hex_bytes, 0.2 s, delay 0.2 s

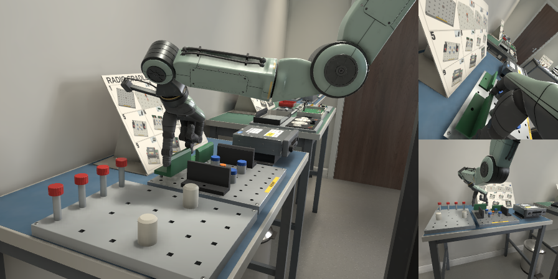R -65 251 836, -1 100 1, 43 0 90, 69, tips 20 -3 150, 20 115 151, 8 54 76, -13 52 68. Base. Camera 1157, 1 24 97, 100 -5 0

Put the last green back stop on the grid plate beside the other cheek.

80580283F7EF8157C68A0800800800800800800800800800800800800800800800
